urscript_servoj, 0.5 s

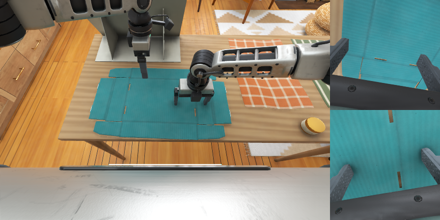R joints 70 30 -103 97 -112 70 -108, 398 -104 15, 1 0 -100, 1 -100 0, 110. L joints 84 17 -99 71 93 -81 -36, 499 71 124, -9 0 -100, -100 0 9, 110. Torso joints 450. Base. Head 0 63. Camera 102 0 522, 45 0 -89, 0 -100 0
servoj([1.2192, 0.5283, -1.7935, 1.6951, -1.9468, 1.2254, -1.8809]) # right
rq_move(0) # right
servoj([1.4743, 0.2908, -1.7341, 1.2331, 1.6199, -1.4135, -0.6272]) # left
rq_move(0) # left
set_torso([0.450])
set_base([0.000, 0.000, 0.0000])
set_head([0.0001, 1.1003])

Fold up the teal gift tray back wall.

servoj([1.2010, 0.5168, -1.8019, 1.6679, -1.9519, 1.2099, -1.8903]) # right
servoj([1.4621, 0.2742, -1.7345, 1.1961, 1.6174, -1.4089, -0.6468]) # left
set_torso([0.449])
set_base([0.000, 0.000, 0.0002])
set_head([0.0022, 1.0992])
